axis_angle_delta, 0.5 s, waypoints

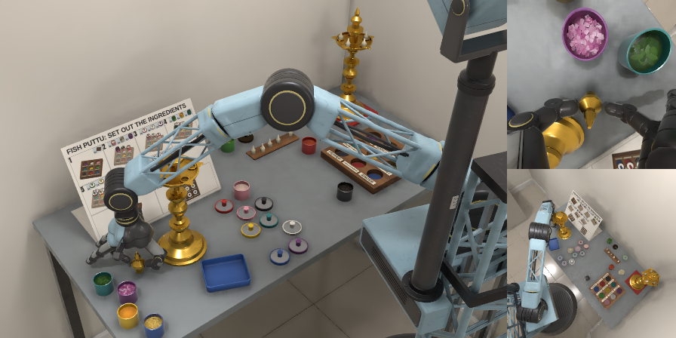R 397 768 26, 5 -4 -100, 55 84 -1, 41, tips 0 -33 158, 30 125 157, 0 31 160, -30 124 157. Base. Camera -792 842 1284, 74 -25 -63, -32 -95 0

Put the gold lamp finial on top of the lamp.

position: 0.0 0.0 -0.7; rotation: 0.91 -0.41 0.05 0.2; gripper: 1.8; thumb: 0.0 0.7 -0.2; index: 0.0 -0.7 0.6; middle: 0.0 -1.2 -0.4; ring: 0.0 -0.7 0.6
base: 0.0 0.0 0.0
